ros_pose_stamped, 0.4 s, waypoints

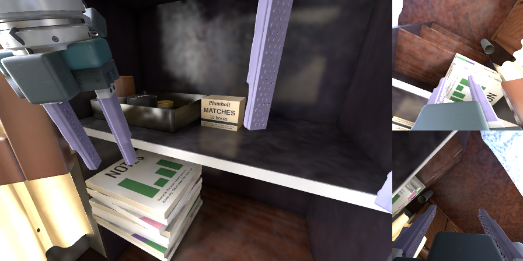R 295 19 110, -1 4 -100, -72 -69 -2, 80. L 311 228 35, 24 3 -97, -50 86 -10, 39. Camera 184 40 148, 84 40 -36, 43 -90 0
right_pose: {position: {x: 0.2951, y: 0.0193, z: 0.1103}, orientation: {x: -0.920, y: 0.392, z: 0.014, w: 0.017}}
right_gripper: {position: 0.0800}
left_pose: {position: {x: 0.3106, y: 0.2284, z: 0.0350}, orientation: {x: -0.263, y: 0.957, z: -0.020, w: 0.121}}
left_gripper: {position: 0.0387}

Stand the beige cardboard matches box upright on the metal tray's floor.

right_pose: {position: {x: 0.2951, y: 0.0193, z: 0.1101}, orientation: {x: -0.920, y: 0.392, z: 0.014, w: 0.017}}
left_pose: {position: {x: 0.3534, y: 0.2193, z: 0.0369}, orientation: {x: -0.556, y: 0.802, z: -0.099, w: 0.196}}
left_gripper: {position: 0.0092}
